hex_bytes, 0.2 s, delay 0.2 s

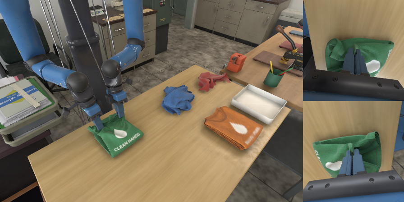R -227 590 499, 18 98 -10, -64 20 74, 7. L -144 591 573, 8 98 -20, 66 -20 -72, 6. Base. Camera 650, 0 66 75, 100 0 0

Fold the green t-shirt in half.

80681883C800800800EB47FD7E3830800800800EB7800800800
